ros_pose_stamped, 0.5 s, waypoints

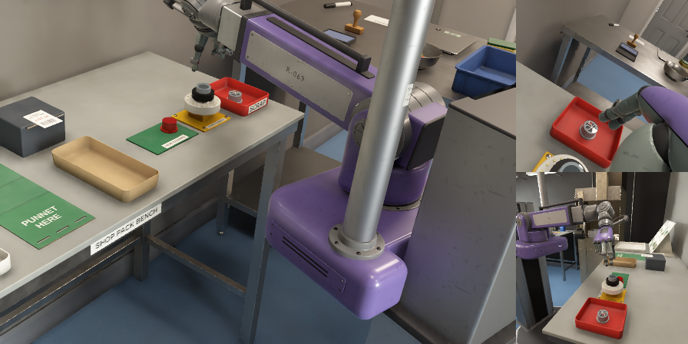R 664 -48 167, 23 -2 -97, 30 -95 9, 84, tips 14 -1 122, 24 97 121, 7 99 123, -9 31 77, -18 32 67. Base. Camera -554 883 776, 63 -59 -51, -63 -77 12
pose: {position: {x: 0.6639, y: -0.0479, z: 0.1666}, orientation: {x: 0.981, y: 0.157, z: 0.113, w: 0.027}}
gripper: {position: 0.0840}
thumb: {thumb_x: 0.0143, thumb_y: -0.0011, thumb_z: 0.1220}
index: {index_x: 0.0241, index_y: 0.0970, index_z: 0.1212}
middle: {middle_x: 0.0066, middle_y: 0.0988, middle_z: 0.1229}
ring: {ring_x: -0.0085, ring_y: 0.0311, ring_z: 0.0770}
little: {little_x: -0.0177, little_y: 0.0320, little_z: 0.0672}
base: {forward: 0.0000, left: 0.0000, turn_left: 0.000}

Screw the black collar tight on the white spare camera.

pose: {position: {x: 0.6610, y: -0.0482, z: 0.1866}, orientation: {x: 0.975, y: 0.156, z: 0.151, w: 0.038}}
gripper: {position: 0.0931}
thumb: {thumb_x: 0.0153, thumb_y: -0.0100, thumb_z: 0.1220}
index: {index_x: 0.0242, index_y: 0.1031, index_z: 0.1189}
middle: {middle_x: 0.0065, middle_y: 0.1047, middle_z: 0.1230}
ring: {ring_x: -0.0086, ring_y: 0.0312, ring_z: 0.0773}
little: {little_x: -0.0177, little_y: 0.0328, little_z: 0.0709}
